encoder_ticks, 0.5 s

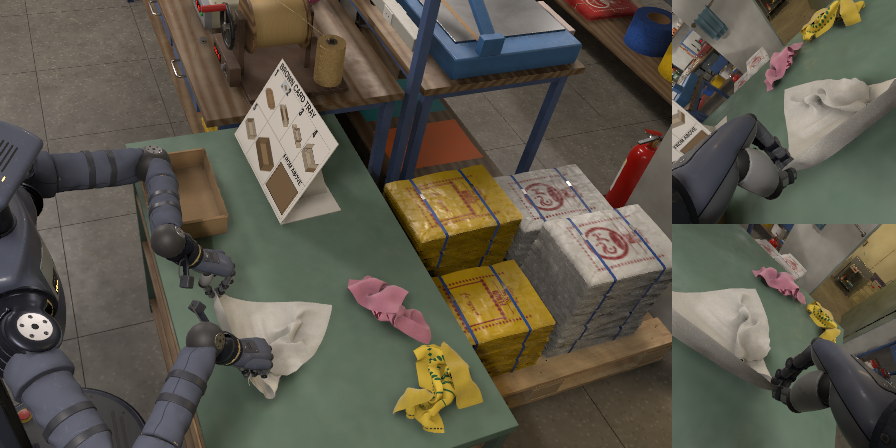R joints 61 71 -62 128 55 -71 51, 482 -267 959, 0 0 -100, 99 12 0, 0, tips 15 37 125, 24 49 125, 7 51 125, -10 43 56, -22 42 51. L joints 76 14 -81 113 42 -102 89, 470 -40 958, 0 0 -100, -100 3 0, 0, tips 15 -30 123, 19 -46 124, 5 -43 123, -10 -43 56, -22 -41 51. Torso joints 678. Base. Camera 226 -1037 2270, 33 62 -72, 93 -36 11
2742,2857,1340,3501,2673,1242,2624,0,15,37,125,24,49,125,7,51,125,-10,43,56,-22,42,51,2914,2204,1121,3336,2522,891,3057,0,15,-30,123,19,-46,124,5,-43,123,-10,-43,56,-22,-41,51,678,0,0,2048

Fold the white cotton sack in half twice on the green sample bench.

2934,2732,1402,3461,2835,1025,2617,0,18,63,114,20,38,121,5,40,119,-10,43,56,-21,41,51,3090,2290,1203,3346,2748,901,2958,0,18,-51,116,19,-36,120,5,-36,119,-10,-43,56,-22,-41,51,680,0,0,2048
